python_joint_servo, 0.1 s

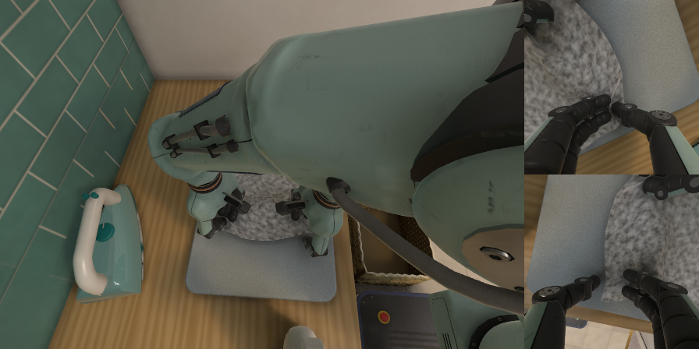R joints -73 87 -4 32 -27 86 35, 298 516 44, 3 13 -99, 98 20 5, 35, tips 0 -30 177, 15 28 178, -15 29 178. L joints 50 17 -11 100 -24 55 -94, 311 700 42, 0 0 -100, -91 42 0, 0, tips 0 11 174, 15 -10 176, -15 -12 177. Torso joints 530. Camera 97 571 604, 51 7 -86, 6 -100 -5
right.servo_j([-1.267, 1.516, -0.062, 0.563, -0.469, 1.502, 0.619])
right.gripper.move(0.035)
right.move_thumb(0.000, -0.030, 0.177)
right.move_index(0.015, 0.028, 0.178)
right.move_middle(-0.015, 0.029, 0.178)
left.servo_j([0.872, 0.294, -0.189, 1.743, -0.414, 0.952, -1.636])
left.gripper.move(0.000)
left.move_thumb(0.000, 0.011, 0.174)
left.move_index(0.015, -0.010, 0.176)
left.move_middle(-0.015, -0.012, 0.177)
torso.move(0.530)

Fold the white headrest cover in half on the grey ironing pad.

right.servo_j([-1.268, 1.516, -0.062, 0.567, -0.468, 1.498, 0.622])
right.gripper.move(0.038)
right.move_thumb(0.000, -0.032, 0.177)
right.move_index(0.015, 0.029, 0.179)
right.move_middle(-0.015, 0.028, 0.178)
left.servo_j([0.867, 0.282, -0.189, 1.737, -0.423, 0.974, -1.640])
left.move_thumb(0.000, -0.005, 0.166)
left.move_index(0.015, 0.001, 0.171)
left.move_middle(-0.015, 0.003, 0.171)
